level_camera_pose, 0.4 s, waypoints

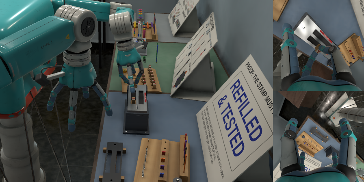R -119 427 659, 0 100 0, 9 0 100, 126, tips 0 -73 123, 72 0 123, 0 72 123, -72 0 123. L 13 536 1024, 23 97 -7, 97 -23 0, 7, tips 0 10 123, 84 0 118, 0 -11 123, -84 0 118. Base. Camera 678, 2 49 87, 100 -5 0
R470607415500600500509500600126t500500500i500500500m500500500r500500500 L503634506523597493597477500007t500500500i500500500m500500500r500500500 B500500500

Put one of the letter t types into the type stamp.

L503638501524597493597476500000t500491495m500514493
